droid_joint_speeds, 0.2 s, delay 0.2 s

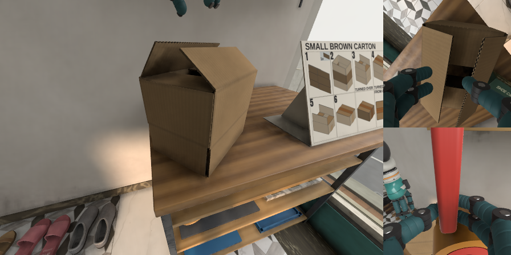R joints 106 110 -72 111 146 -41 59, 467 -265 517, 62 71 -33, 75 -66 -1, 15, tips 0 -16 145, 12 16 146, -12 16 146. L joints 145 34 -123 84 -30 60 105, 471 -25 315, 6 -16 -99, 56 82 -10, 37, tips 0 28 145, 12 -27 147, -12 -26 146. Torso joints 478. Base. Head -3 32. Camera 198 -4 254, 85 -4 -53, -5 -100 0

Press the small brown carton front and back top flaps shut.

[0.00, 0.02, 0.00, 0.01, 0.02, 0.00, -0.01, 0.99, 0.000, 0.000, 0.000, 0.000, 0.000, 0.000, 0.000, 0.000, 0.000, 0.01, 0.00, 0.00, 0.01, 0.00, 0.00, 0.01, 0.70, 0.000, 0.000, 0.000, 0.000, 0.000, 0.000, 0.000, 0.000, 0.000, 0.000, 0.003, 0.124, -0.24, 0.00, 0.00]
